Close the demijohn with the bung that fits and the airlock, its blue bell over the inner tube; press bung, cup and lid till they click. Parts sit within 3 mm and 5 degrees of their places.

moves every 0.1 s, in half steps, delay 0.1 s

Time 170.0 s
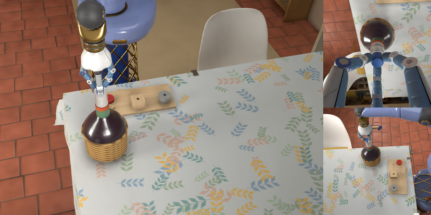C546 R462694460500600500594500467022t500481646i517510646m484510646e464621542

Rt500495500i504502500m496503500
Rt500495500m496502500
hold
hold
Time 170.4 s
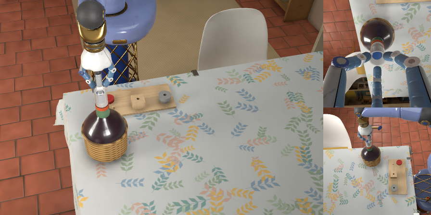C546 R462694460500600500594500467031t500476646i521512646m480512646e464621542

Rt500497500i503502500m497502500
R500494500t500497500
R500488500t500496500i503502500m496502500
R500484500t500496500i503502500m496502500
R500482500t500496500i503502500
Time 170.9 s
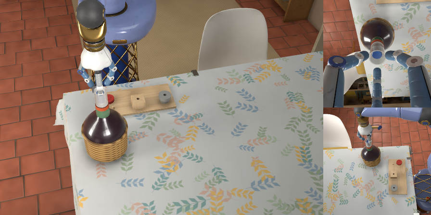C546 R462692460500600500594500467040t500472646i524514646m476514646e464620542

R500484500t500496500i504503500m496502500
R500488502i503502500
hold
R500496500
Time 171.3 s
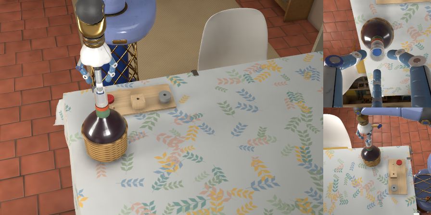C546 R462689460500600500594500467049t500468646i528516647m472516646e464620542

hold
hold
R498500502500494500500t500496500i504502500m496502500
R498500502500488500500t500495500i505502500m496503500
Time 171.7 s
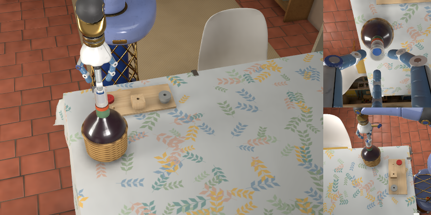C546 R462689460500600500595500468050t500467646i528517647m471516646e464620542

R499500504500484500500i504502500
R499500506500480500500m498501500
R497500507500474500500
R495500505500472500500
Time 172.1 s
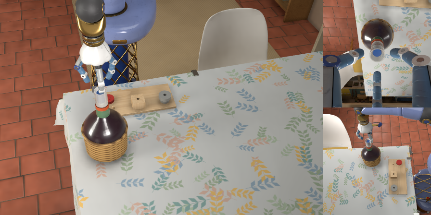C546 R461689461500600500598500480059t500462646i533519647m468519646e463619543

R495498507500470502500
R497498507500468502500
R497498509500468500500
R495500507500468500500
